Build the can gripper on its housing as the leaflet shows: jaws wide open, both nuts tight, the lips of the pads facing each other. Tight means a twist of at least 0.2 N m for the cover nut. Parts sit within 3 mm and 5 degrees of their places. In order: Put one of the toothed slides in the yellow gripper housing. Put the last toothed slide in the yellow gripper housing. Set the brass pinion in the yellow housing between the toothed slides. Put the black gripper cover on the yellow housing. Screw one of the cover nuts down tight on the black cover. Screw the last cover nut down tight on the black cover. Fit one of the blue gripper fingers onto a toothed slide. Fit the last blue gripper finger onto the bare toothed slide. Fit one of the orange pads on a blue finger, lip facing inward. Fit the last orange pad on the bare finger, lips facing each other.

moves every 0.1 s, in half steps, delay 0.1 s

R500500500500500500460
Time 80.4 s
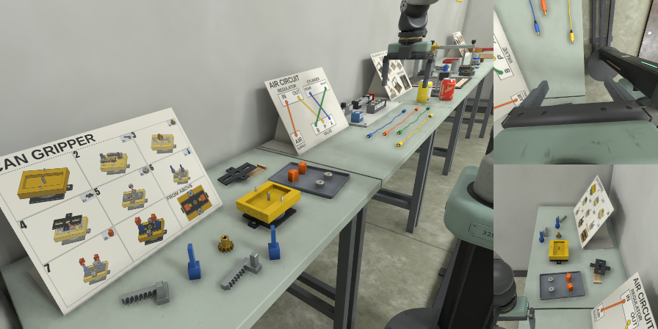C524 R625549490500600500573500432110e635459406

R488500490500502500460
R471498475500502500460
R443500457500504500462
R415504438500508502500
R398508430500508502500
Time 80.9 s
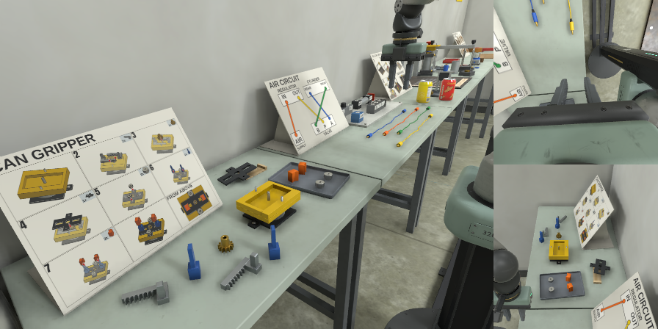C524 R616550483500600500571500430032e634458402

R390512431498508502500
R390514433498508502500
R392514429498508502500
R396514422500508502500
R402516416500508502500
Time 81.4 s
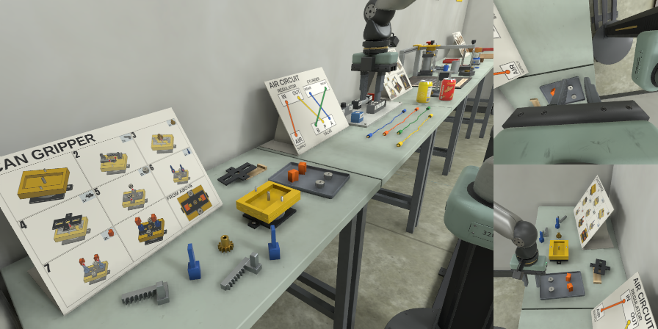C524 R585553463498600500565501424032e631457395

R410516408498508502500
R414516404498508504500
R414518404498508504500
R410518406498510502500
R406520412498510502500
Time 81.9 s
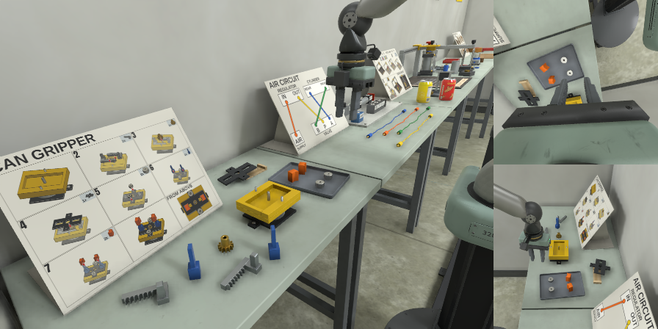C524 R560558437497600499559501419032e629457392

R404518414500508502500e461508531
R402518416498508502500
R402520420498508504500
R400522416498508504500
R400520416498510502500
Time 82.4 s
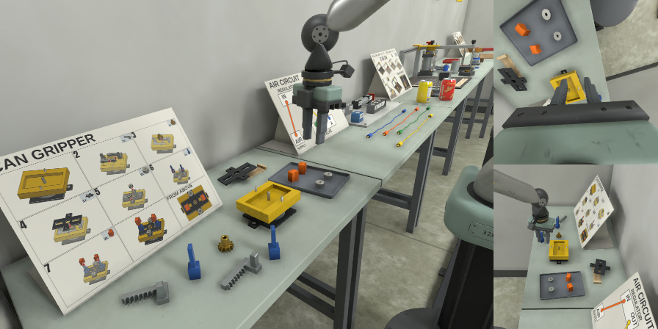C524 R533563414495600499552501415032e616460400

R400522420500508502500
R400522420500508502500
R400522418498508502500
R402524420498508504500e412548494
R402526420500510504500e412554486
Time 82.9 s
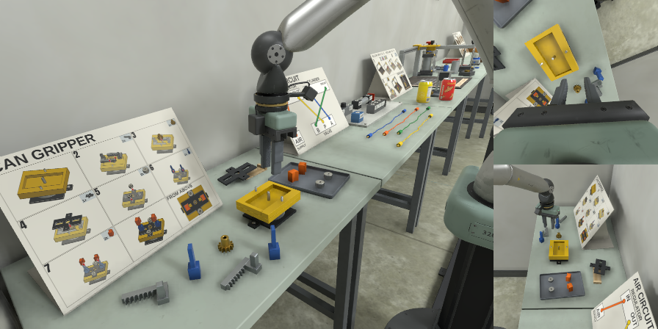C524 R505569390494600498545501411032e592469403

R400526420500510502500
R400528420498508502500
R402528420498508504500
R402530422500508504500
R402532420500508502500
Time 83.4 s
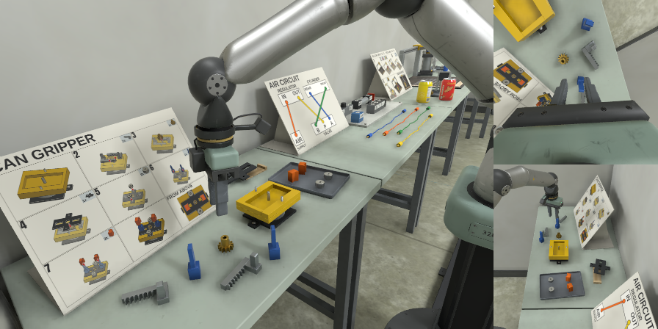C524 R478577367492600497537500407032e567487394

R408536426498508502500
R417538436498506504500
R425536446500506504500
R443534459
R463530473500502502500
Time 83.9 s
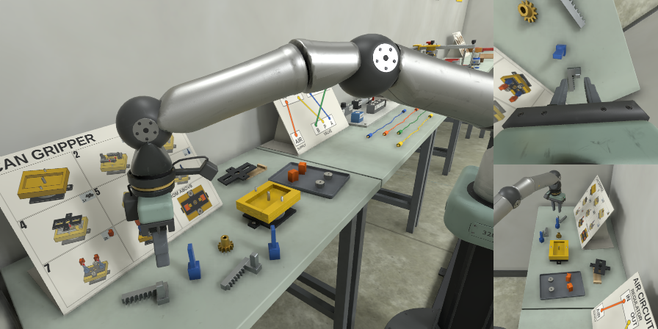C524 R455587348491600497530500405032e548517376

R482516490500502502500
R494506498
hold
hold
hold
R500500502
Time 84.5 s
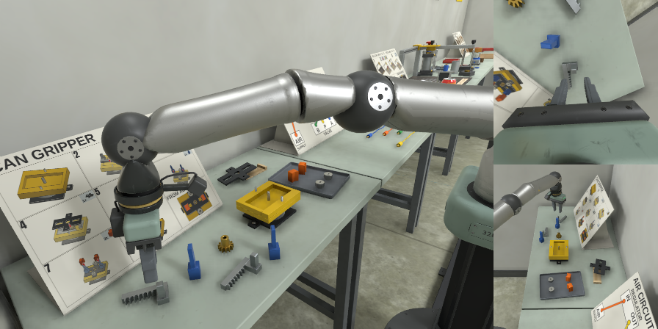C524 R452590346491600497530500404032e545530370

R502512504
R504524504
R506538506
R506548508
R502548504
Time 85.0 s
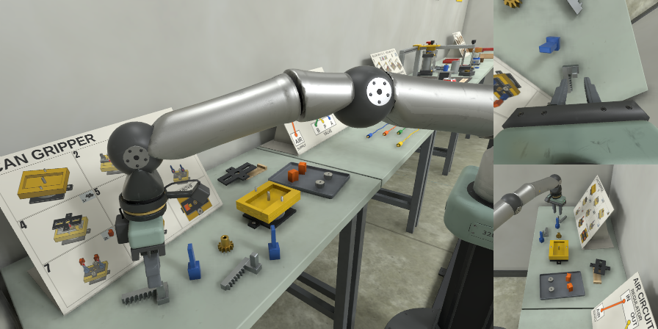C524 R453595347490600497530500404032e545528372

R500540500
R500528500
R500514502
R500504500
hold
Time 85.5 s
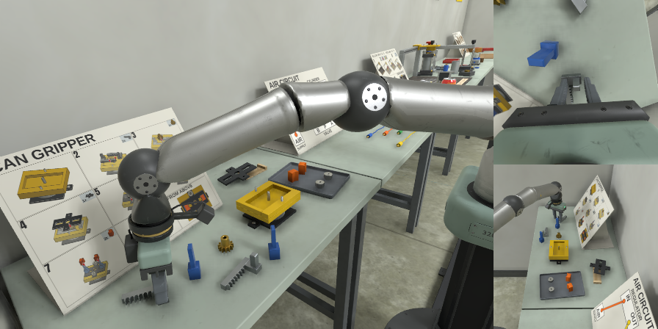C524 R453604348491600497530500404032e545531373

hold
hold
R500500500500500500468
hold
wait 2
R500498500
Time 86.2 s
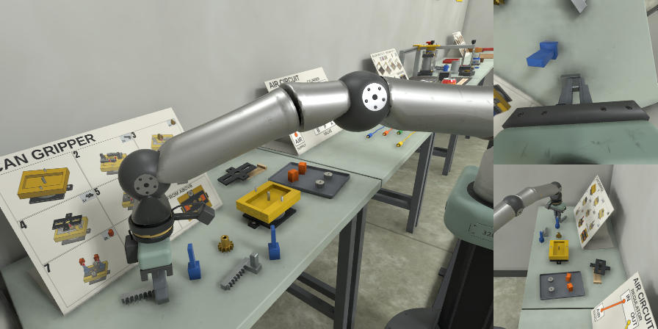C524 R453604348490600497530500404011e545531373

R500486500500502500500
R502466504500506500500
R512430514498520500500
R523404529498538498500e521420529
R539400547498562494500
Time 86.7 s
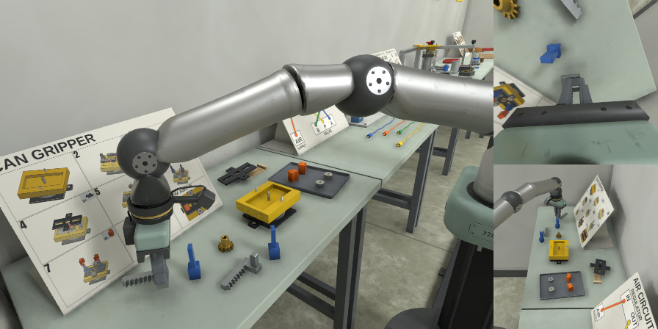C524 R455594350490600498518499402011e546524374

R553416561496584492500
R562434571496598492500
R564450576498604494500
R562468573500604494500
R564478576502604494500
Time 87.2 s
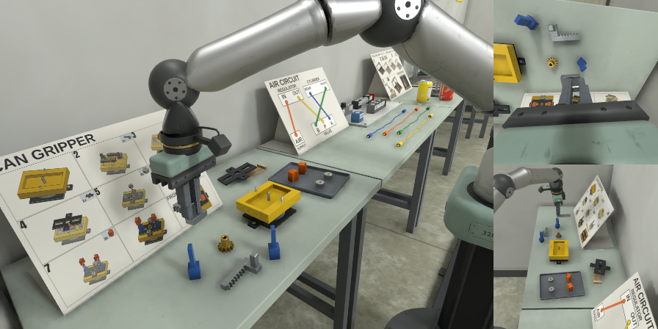C524 R470575368496600501437498422011e558498383

R564488578502604494500
R564496576504604496500e540454511
R562506573506604496500
R562514573506604498500
R560532571508600498500
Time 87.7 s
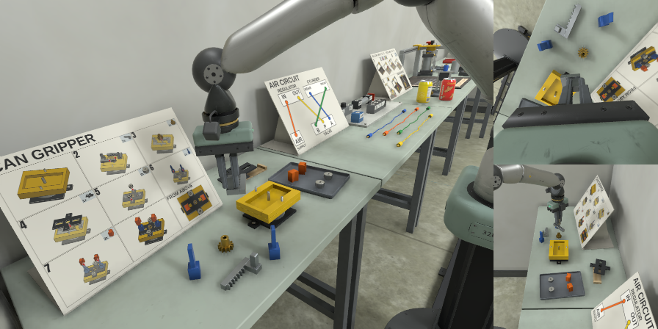C524 R488574388503600505401502512011e570484386

R556546567508592498500
R541550547506566500500
R523542527504538500500
R510524512504516498500
R504508502502504498500
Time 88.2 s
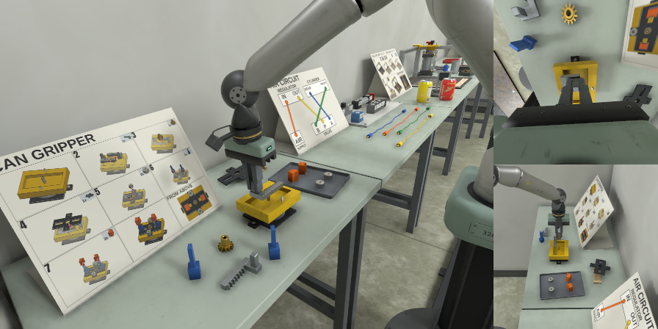C524 R499585402507600507427500569011e573481385

R502498498500500500500
R500498500
hold
hold
hold
R498514502
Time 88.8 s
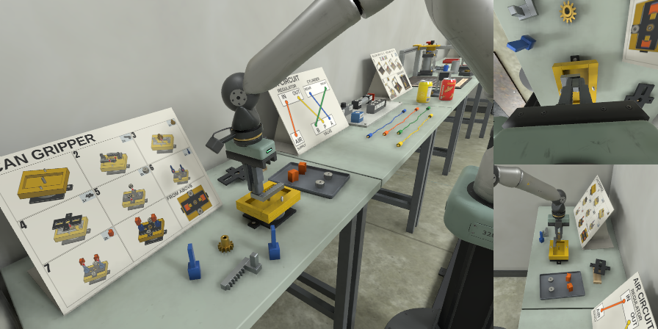C524 R499586402507600507427500569011e572481385

R496530502500498500500e488512510
R498530502
R500520500
R500516498
R500514500
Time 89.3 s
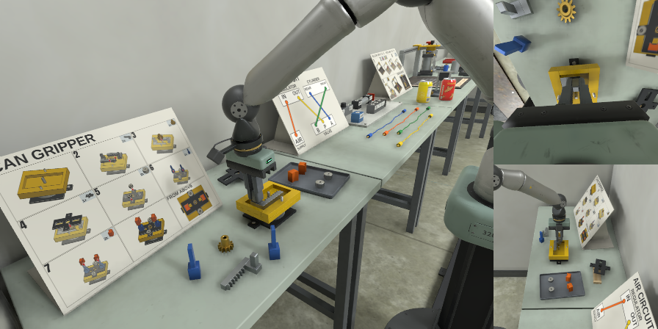C524 R499591402507600507427500568011e570484386

R502508498
hold
R500500498
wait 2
R500500500500500500521
hold
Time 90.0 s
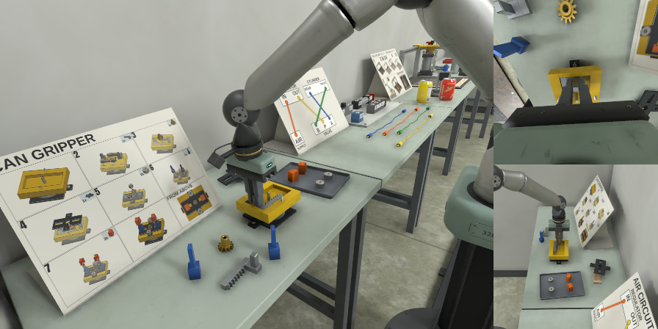C524 R499594401507600507427500568011e569485386

hold
hold
R500492498
R500478498
R498464482498498502500
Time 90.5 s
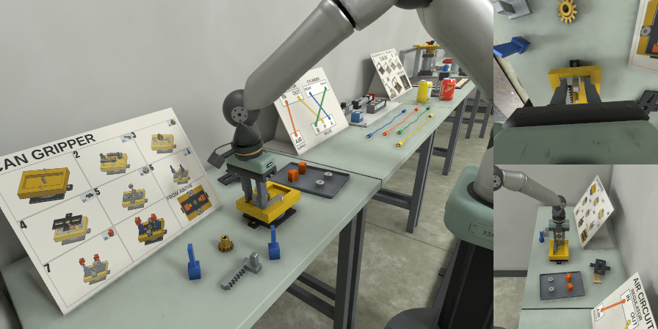C524 R499593401507600507427500568032e569484386

R495454452498496502500
R494464416496494504500
R491486386494490504500
R489514376494488504500
R489540378494490506500
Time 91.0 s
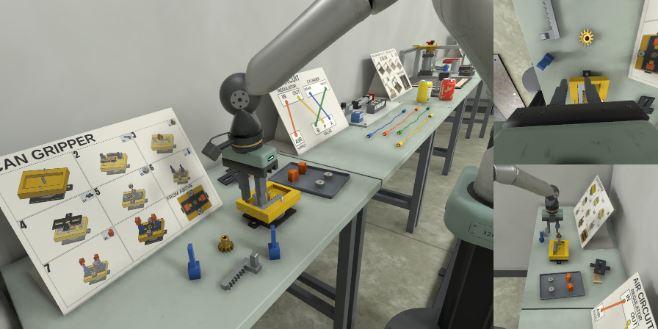C524 R498584384504600504423500564032e574481379

R492552404494492506500
R495550440496494502500e480522486
R499534474
R498514494498500502500
hold
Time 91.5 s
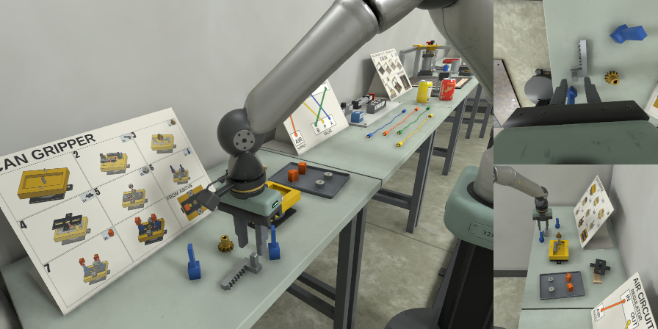C524 R495596362501600501419500559032e569486372

hold
R500500500
hold
hold
R500510500500498500500
R502522500
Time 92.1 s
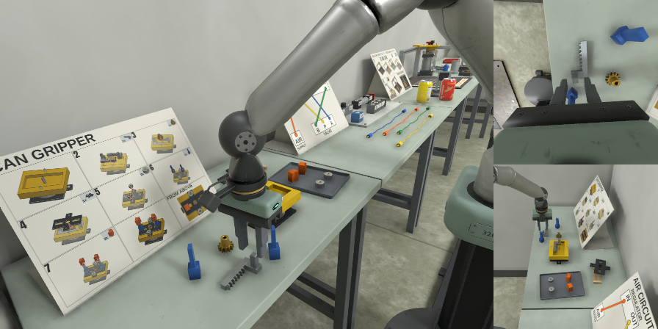C524 R495596362500600500419500559032e569486372

R502532500500498500500
R500536500500498500500
R500528500
R500514502
R500504500
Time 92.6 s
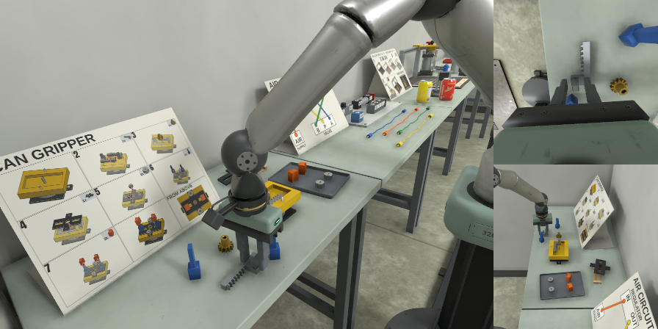C524 R496604362500600500418500558032e566489371

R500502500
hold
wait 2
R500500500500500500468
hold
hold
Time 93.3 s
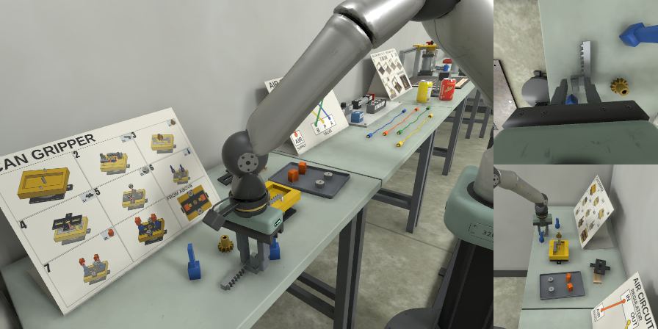C524 R496605362500600500418500558030e566489371

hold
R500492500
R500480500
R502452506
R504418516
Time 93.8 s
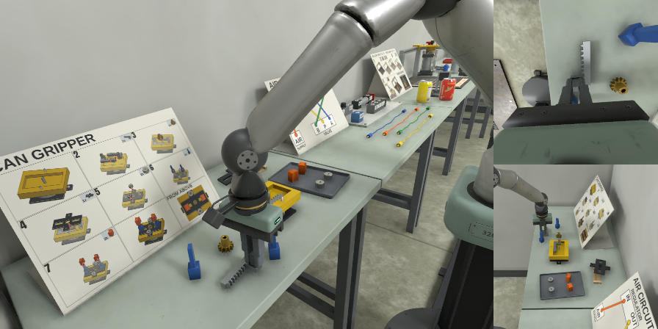C524 R496604362500600500418500558011e567488371

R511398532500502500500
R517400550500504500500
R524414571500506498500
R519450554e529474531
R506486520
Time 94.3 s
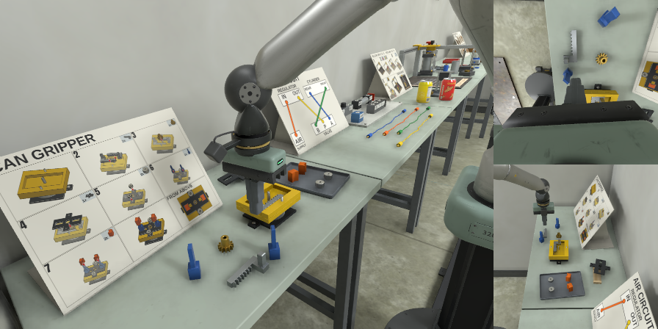C524 R500578373500600500420500560000e579476377

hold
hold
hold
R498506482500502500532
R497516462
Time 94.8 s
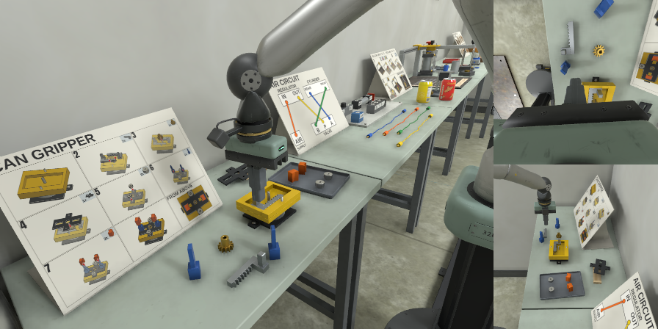C524 R500576376500600500420500560000e580475379

R495542444498504500500
R495564438498506500500
R497562456
R499546478500502502500
R500524494
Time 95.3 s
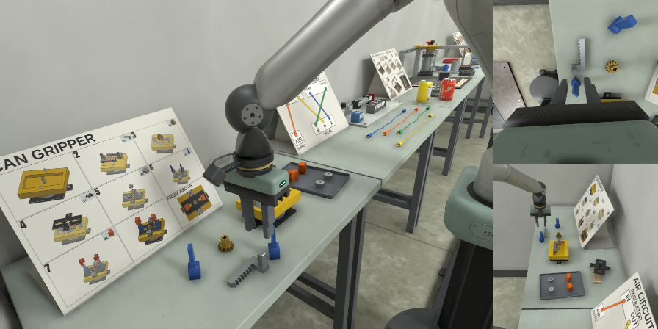C524 R499588363501600499422501563032e575480373

hold
R500500500
hold
hold
R500516500
R502534500
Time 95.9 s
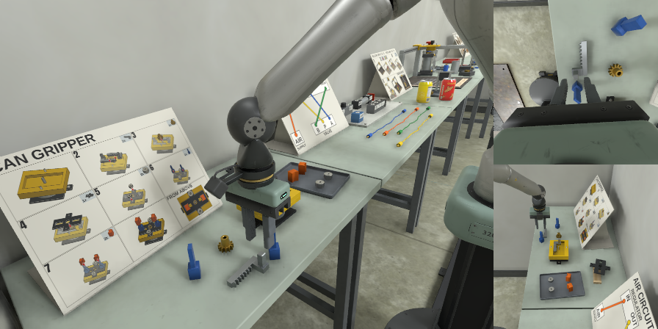C524 R499591362500600499423500564032e574481372

R502552502502500498500
R502558502
R500546500
R500524500
R500508500
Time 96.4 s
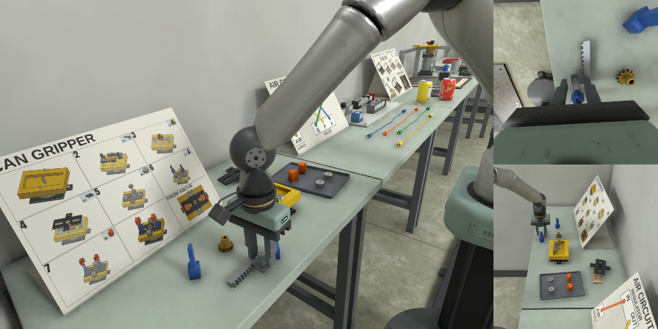C524 R500604362501600500423501564032e568487370

hold
hold
R500500500500502500468
hold
hold
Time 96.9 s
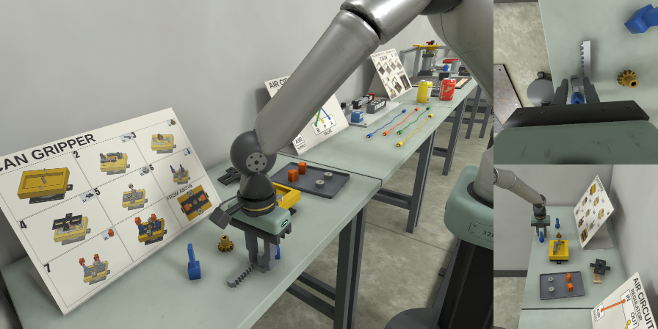C524 R500605362501600500423501564014e568487370

hold
R500498500
R500488500e504494508
R500470502
R502438506
R504408512
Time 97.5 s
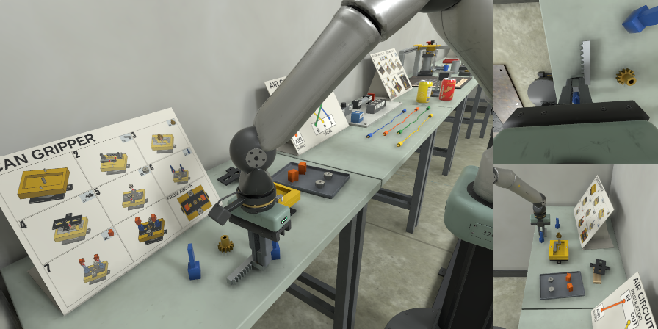C524 R500602362501600500423501564011e569486371

R507394526
R511396542
R515406560500502500500
R520418574
R524436591500502500500e541470541
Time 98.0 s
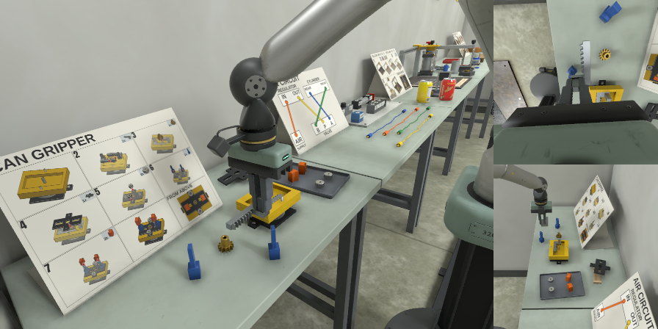C524 R502575372500600500424500565011e582474376

R526456601500504500500e535476543
R528480607500504500500
R530502607
R528530601500502500500
R524554593500504500500
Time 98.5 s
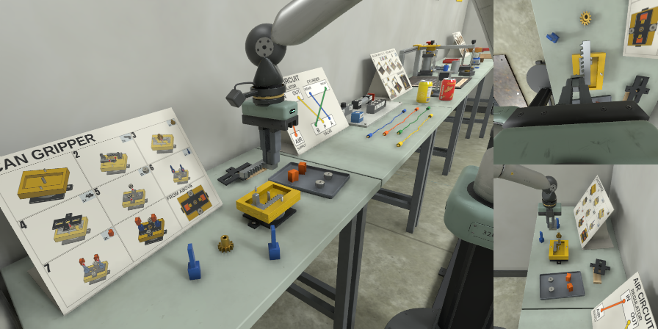C524 R510566400500600500425500567011e590468387

R518576574
R515588554
R509576530
R504552512
R502524504
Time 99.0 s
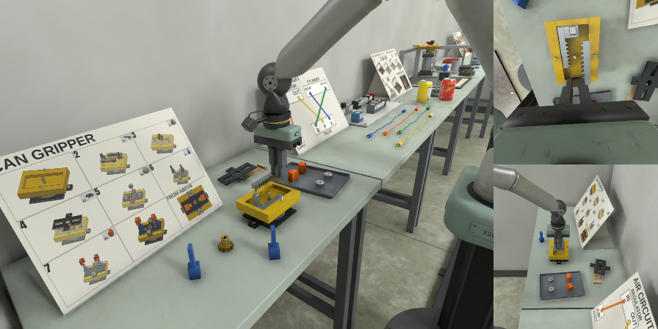C524 R515586418500600499427501568011e583473394

hold
R500498500
hold
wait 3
R500502498500502502500
R500506496
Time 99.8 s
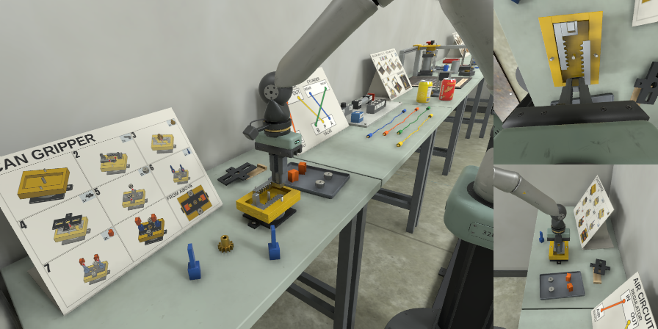C524 R515589418500600500427500568011e582474394

R500510496e496504506
R500514498e494506508
R500516500e492506504
R500514498e492506502
R500510502
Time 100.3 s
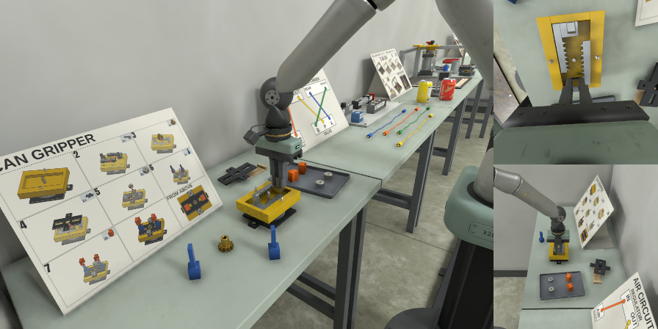C524 R515593417500600500427500569011e580475395

hold
R500500502
hold
hold
R500500500500500500522
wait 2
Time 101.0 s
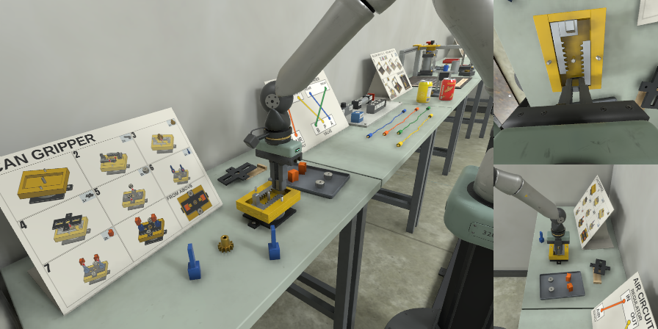C524 R515594418500600500427500569016e579476395

hold
R500492500
R500478500
R488464488
R469456465
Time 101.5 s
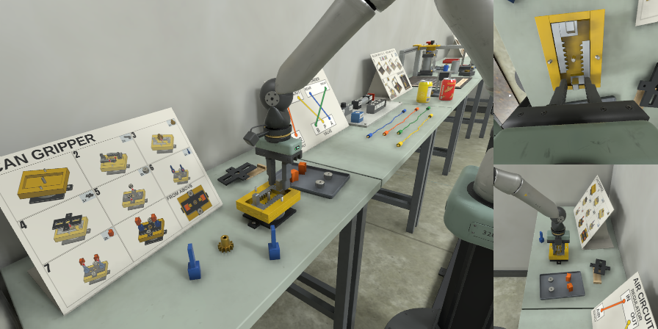C524 R515592418499600500427500569033e581475395

R447464441500498500500
R428484420
R416506408500496498500
R414518404e443550467
R420530408500496500500e443556469
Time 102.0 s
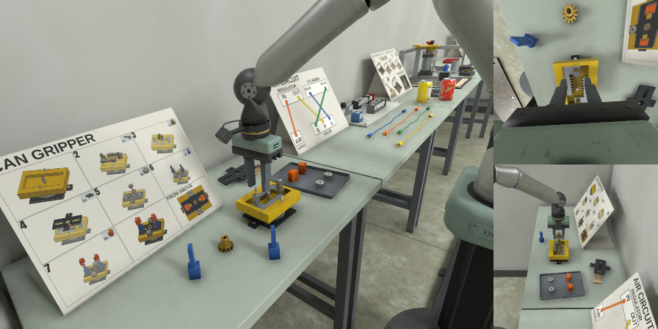C524 R499585400500600500426500567033e575479387

R426546416e443562467
R440554431500498502500
R461550459
R482532482
R494514494
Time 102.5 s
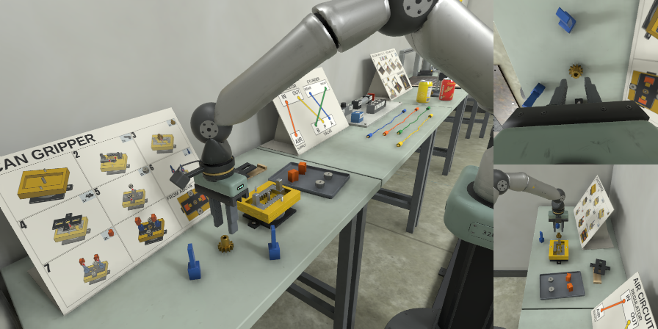C524 R481597380500600500424500565033e560495379

hold
hold
hold
hold
R500508502
R500518502
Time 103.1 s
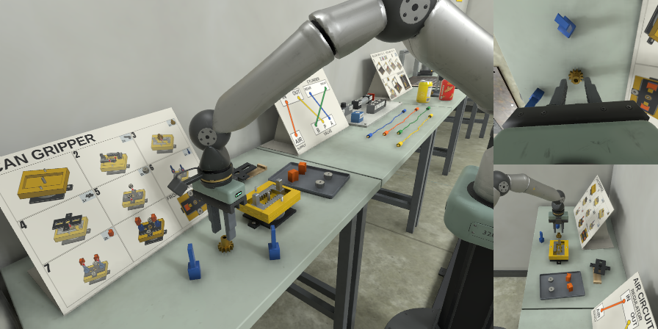C524 R480599379500600500424500566033e559496378

R500524500
R500524500
R500518500
R500510500
R500504500
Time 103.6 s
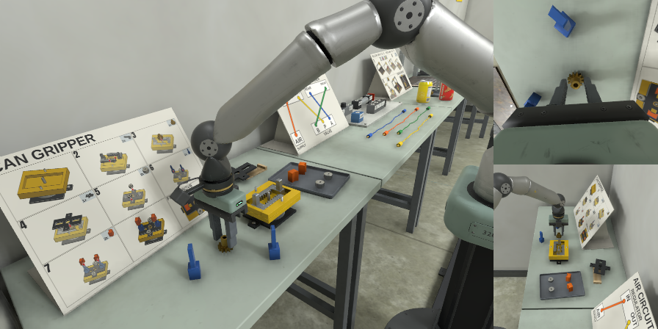C524 R480604380500600500424500566033e558499378

R500502500
hold
hold
R500500500500498500467
hold
hold
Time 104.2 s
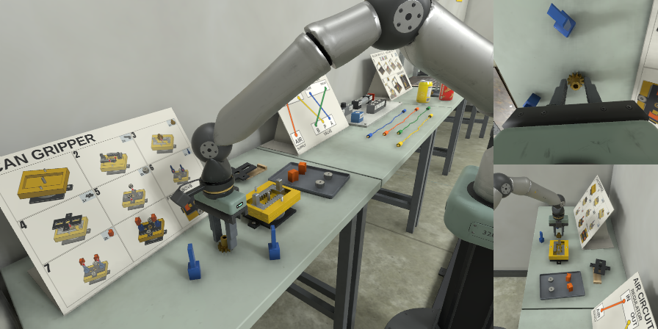C524 R480605380500600500424500565031e558499378

hold
R500498500
R500488500
R502470502
R510440510500498500500
R519414522500496500500
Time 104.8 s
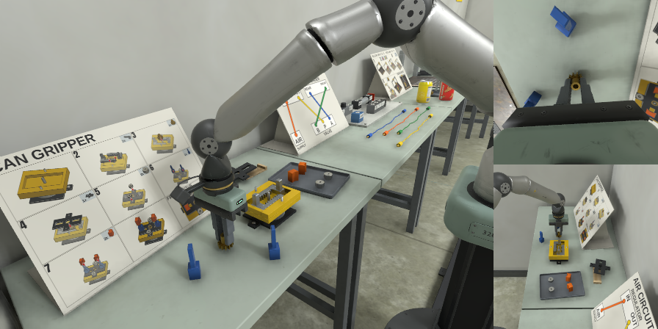C524 R480602380500600500424500565017e559497378

R535410541500492500500
R551422557500488498500e553438535
R562444571500486498500e555444541
R570468582500484500500
R572498580500484500500
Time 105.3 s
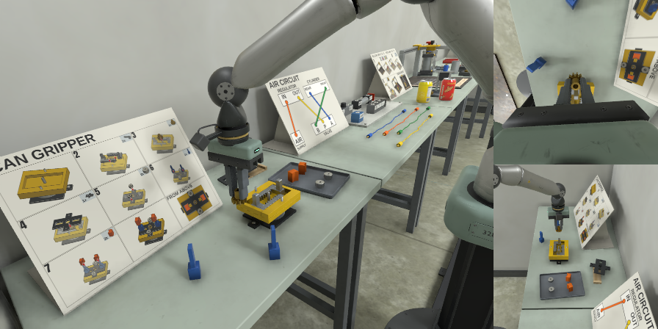C524 R492581393500600500418500558017e572481385

R566522574500486498500
R545534553500490498500
R525532531500494500500
R512520512
hold
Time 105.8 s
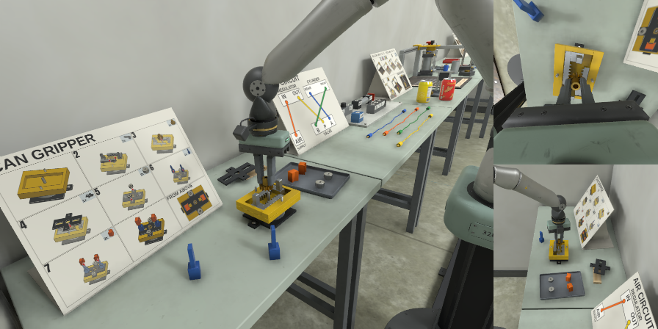C524 R506586409500600500412500548017e579476393

hold
hold
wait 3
R500502500500494500500
R500506500500488500500
R500516500
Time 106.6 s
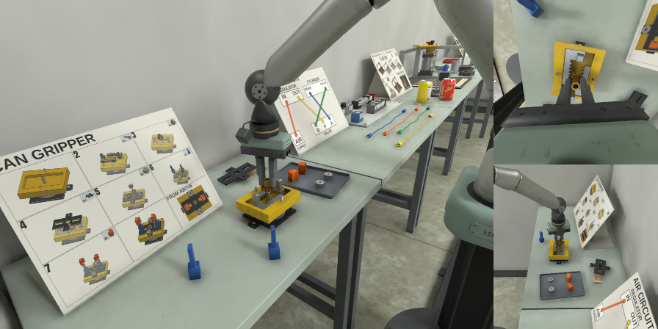C524 R507587410500600500411500546017e579476393

R500522500
R500520500
R500518500
R500518500
R500518500
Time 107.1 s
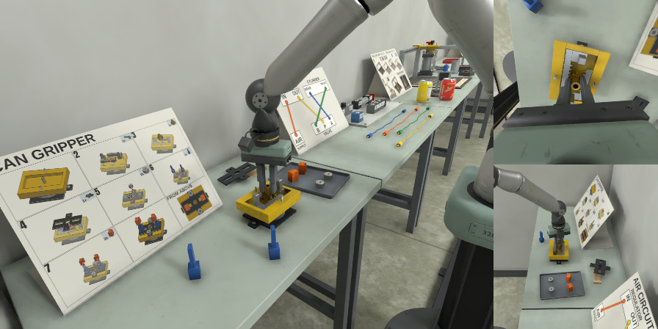C524 R507592410500600500410500543017e577478393

R498510500
hold
hold
R500500498500500500511
hold
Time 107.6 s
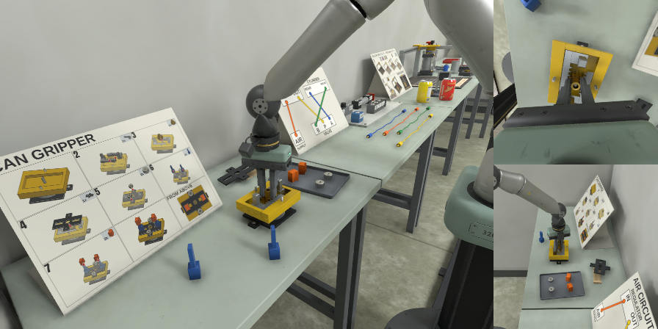C524 R507594410500600500410500543017e576479394

hold
hold
R500492502
R498480504
R494466520500504500500e510492510
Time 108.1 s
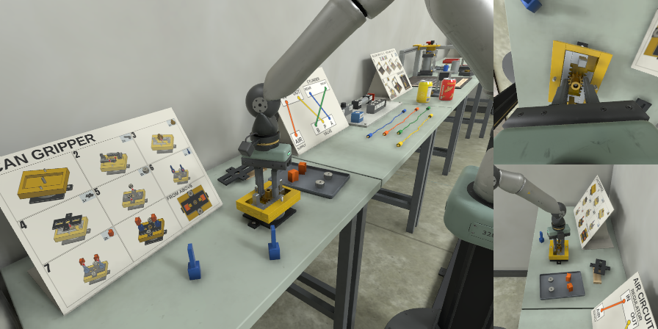C524 R507593410500600500410500543028e576479393

R487454548502512496500e506498518
R480458580504520494500
R474476601504526492500
R469490613504530490500
R467500615504530490500
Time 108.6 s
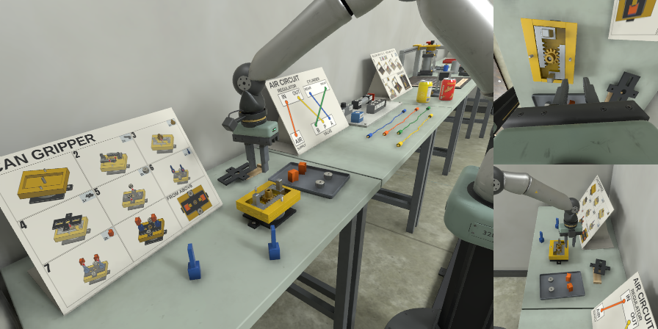C524 R502584429505600502419503558028e574481399

R467510613506530492500
R469520613506528492500
R469532609506526492500
R472548601506526494500
R478552578506520496500
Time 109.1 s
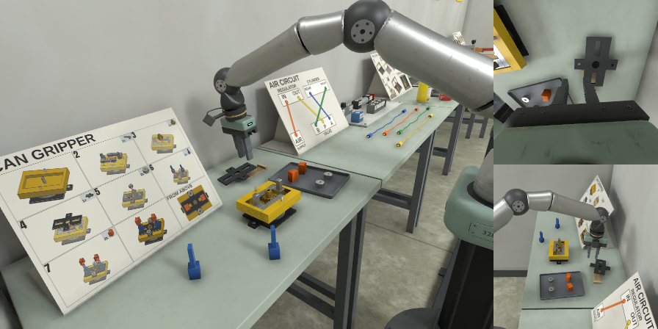C524 R493589460515599504438506578028e560502412

R487548548504512498500
R493532522
R498514508502502500500
hold
hold
